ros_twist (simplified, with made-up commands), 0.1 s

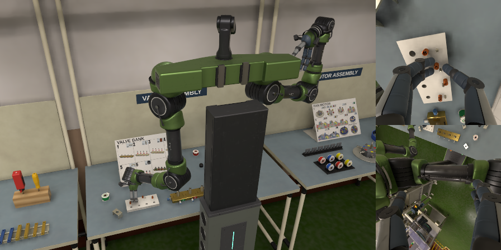R 164 -449 1665, -18 50 -85, 36 -77 -53, 126, tips 0 -75 146, 12 74 147, -12 74 147. L 370 371 855, 0 0 -100, 97 -26 0, 15, tips 0 17 145, 12 -15 146, -12 -15 146. Base. Camera -1059 483 2111, 84 -26 -48, -30 -95 0

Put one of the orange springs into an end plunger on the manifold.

right_twist: {linear: {x: 0.000, y: 0.000, z: 0.000}, angular: {x: 0.00, y: 0.00, z: 0.00}}
right_gripper: {position: 0.126}
right_thumb: {thumb_x: 0.000, thumb_y: 0.000, thumb_z: 0.000}
right_index: {index_x: 0.000, index_y: 0.000, index_z: 0.000}
right_middle: {middle_x: 0.000, middle_y: 0.000, middle_z: 0.000}
left_twist: {linear: {x: 0.000, y: 0.000, z: 0.000}, angular: {x: 0.00, y: 0.00, z: 0.00}}
left_gripper: {position: 0.006}
left_thumb: {thumb_x: 0.000, thumb_y: 0.000, thumb_z: 0.000}
left_index: {index_x: 0.000, index_y: 0.000, index_z: 0.000}
left_middle: {middle_x: 0.000, middle_y: 0.000, middle_z: 0.000}
cmd_vel: {linear: {x: 0.000, y: 0.000}, angular: {z: 0.00}}
